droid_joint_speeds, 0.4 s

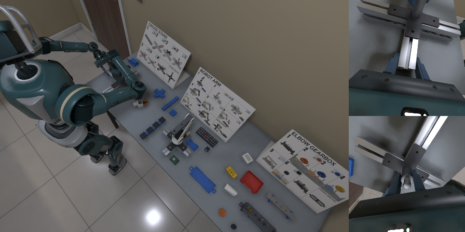R joints 62 15 -80 87 -117 90 131, 443 -14 86, -1 1 -100, -88 -47 0, 29. L joints 53 36 -79 66 -61 61 -95, 471 114 24, -17 -72 -68, -97 23 0, 40. Torso joints 465. Base. Camera -97 -740 1158, 41 20 -89, 53 -85 5

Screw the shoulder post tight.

[0.00, 0.00, 0.00, 0.00, 0.00, 0.01, 0.01, 0.64, 0.00, 0.00, 0.00, 0.00, 0.00, 0.00, 0.00, 0.75, 0.000, 0.000, 0.000, 0.000]
